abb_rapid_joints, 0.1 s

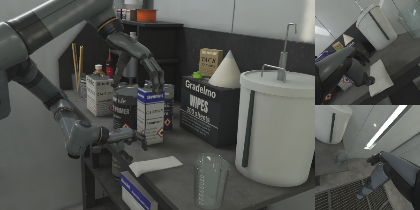R joints 95 37 -51 78 -117 96 -126, 595 38 401, 0 0 -100, 100 0 0, 96, tips 17 -13 122, 29 106 123, 6 107 125, -18 107 121. L joints -1 53 -42 119 -36 -86 99, 502 322 71, 43 37 -82, -63 -53 -57, 48, tips 17 -15 124, 26 -79 124, 6 -79 125, -13 -40 66. Torso joints 827. Camera 857 -715 598, -25 92 -30, 96 27 3
T_ROB_R: MoveAbsJ [95.3,37.1,-51.5,77.7,-116.7,95.8,-125.7], vmax, fine, tool0;
T_ROB_R: g_MoveTo 96.0;
T_ROB_R: Set_thumb [16.8,-12.7,121.9];
T_ROB_R: Set_index [29.1,106.0,123.5];
T_ROB_R: Set_middle [5.6,107.0,124.6];
T_ROB_R: Set_ring [-18.0,106.8,121.1];
T_ROB_L: MoveAbsJ [-0.9,52.7,-42.0,119.2,-36.0,-85.6,99.0], vmax, fine, tool0;
T_ROB_L: g_MoveTo 47.8;
T_ROB_L: Set_thumb [16.7,-14.6,123.5];
T_ROB_L: Set_index [26.5,-78.7,124.5];
T_ROB_L: Set_middle [5.6,-79.1,124.6];
T_ROB_L: Set_ring [-13.1,-40.1,66.5];
Set_torso [826.9];

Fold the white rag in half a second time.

T_ROB_R: MoveAbsJ [95.3,37.1,-51.4,77.7,-116.7,95.8,-125.7], vmax, fine, tool0;
T_ROB_L: MoveAbsJ [-1.5,51.0,-45.5,116.5,-44.4,-87.3,103.0], vmax, fine, tool0;
T_ROB_L: g_MoveTo 46.2;
T_ROB_L: Set_thumb [16.6,-14.8,123.7];
T_ROB_L: Set_index [26.5,-77.7,124.5];
T_ROB_L: Set_middle [5.6,-78.2,124.6];
T_ROB_L: Set_ring [-13.1,-40.2,67.0];
